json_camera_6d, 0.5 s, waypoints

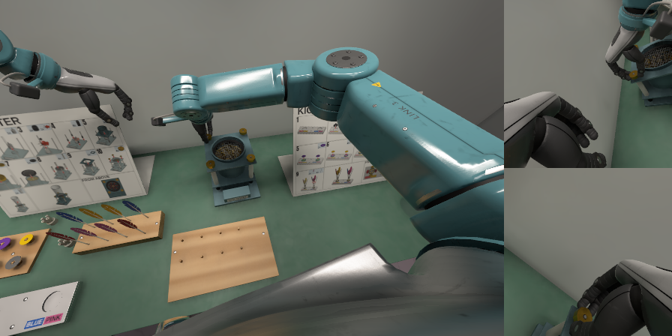R -151 -106 557, 0 60 80, -10 -80 59, 17, tips 15 29 124, 21 61 126, 4 62 125. L -358 -135 458, 0 60 80, -57 66 -50, 19, tips 15 -30 125, 21 -64 126, 4 -64 125. Base. Head -19 53. Camera 535, 0 -60 -80
{"right": {"position": [-0.151, -0.106, 0.557], "rotation": [-0.995, 0.078, -0.056, -0.096, -0.799, 0.594], "gripper": 0.017, "thumb": [0.015, 0.029, 0.124], "index": [0.021, 0.061, 0.126], "middle": [0.004, 0.062, 0.125]}, "left": {"position": [-0.358, -0.135, 0.458], "rotation": [0.823, 0.453, -0.343, -0.568, 0.655, -0.498], "gripper": 0.019, "thumb": [0.015, -0.030, 0.125], "index": [0.021, -0.064, 0.126], "middle": [0.004, -0.064, 0.125]}, "base": [0.000, 0.000, 0.000], "head": [-0.331, 0.921]}

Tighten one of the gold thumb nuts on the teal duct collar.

{"right": {"position": [-0.151, -0.106, 0.557], "rotation": [-0.888, -0.366, 0.279, 0.460, -0.708, 0.536], "gripper": 0.003, "thumb": [0.017, 0.044, 0.120], "index": [0.020, 0.051, 0.122], "middle": [0.004, 0.056, 0.123]}, "left": {"position": [-0.358, -0.135, 0.458], "rotation": [0.823, 0.452, -0.344, -0.568, 0.657, -0.496], "gripper": 0.019, "thumb": [0.015, -0.031, 0.124], "index": [0.021, -0.065, 0.126], "middle": [0.004, -0.064, 0.125]}, "base": [0.000, 0.000, 0.000], "head": [-0.329, 0.921]}
